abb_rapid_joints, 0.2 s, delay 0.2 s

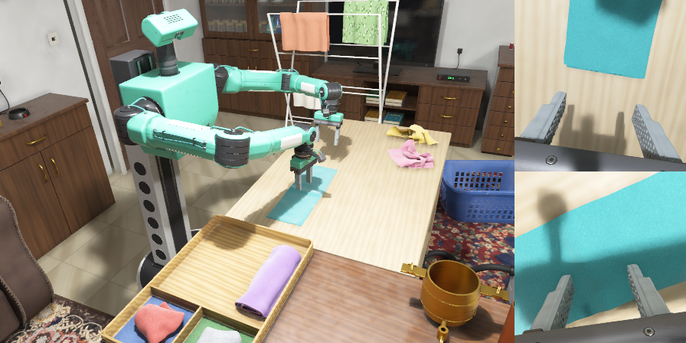R joints 89 5 -105 85 -90 76 -87, 555 85 828, 0 -1 -100, -22 -98 1, 58. L joints 61 59 -58 105 -95 94 132, 559 329 897, -1 -16 -99, -100 -1 1, 71. Torso joints 583. Base. Camera 1065 -1143 1668, -43 75 -51, 88 47 -7
T_ROB_R: MoveAbsJ [89.4,4.7,-104.8,85.1,-89.9,75.6,-86.8], vmax, fine, tool0;
T_ROB_R: g_MoveTo 57.6;
T_ROB_L: MoveAbsJ [61.4,59.2,-58.5,105.3,-95.4,94.0,132.2], vmax, fine, tool0;
T_ROB_L: g_MoveTo 71.3;
Set_torso [583.0];
Set_base [0.0,0.0,0.0];

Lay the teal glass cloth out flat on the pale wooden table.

T_ROB_R: MoveAbsJ [87.8,2.9,-105.4,82.7,-90.7,74.7,-98.4], vmax, fine, tool0;
T_ROB_L: MoveAbsJ [61.3,59.6,-58.0,105.2,-94.4,93.7,131.8], vmax, fine, tool0;
T_ROB_L: g_MoveTo 81.2;
